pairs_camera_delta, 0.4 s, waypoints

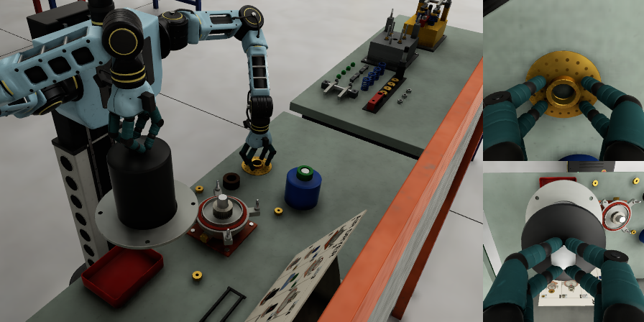R -203 -35 866, -3 79 61, 57 -49 67, 3, tips 18 -9 130, 19 10 128, -19 9 127, -19 -9 127. L 55 3 1537, -3 79 61, 86 -28 42, 43, tips 18 29 131, 19 -29 131, -19 -29 131, -19 29 131. Base. Camera 953, 3 -79 -61

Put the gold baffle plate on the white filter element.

R: position x=+0 y=-5 z=-2 rotation rx=-0.1 ry=+0.0 rz=-0.2 grip=-3 thumb thumb_x=-4 thumb_y=+16 thumb_z=-8 index index_x=+0 index_y=-17 index_z=-10 middle middle_x=+0 middle_y=-21 middle_z=-13 ring ring_x=+0 ring_y=+21 ring_z=-14 | L: position x=+0 y=-1 z=+0 grip=-31 thumb thumb_x=+0 thumb_y=-16 thumb_z=-3 index index_x=+0 index_y=+22 index_z=-5 middle middle_x=+0 middle_y=+22 middle_z=-5 ring ring_x=+0 ring_y=-22 ring_z=-5 | base forward=+0 left=+0 turn_left=+0.0
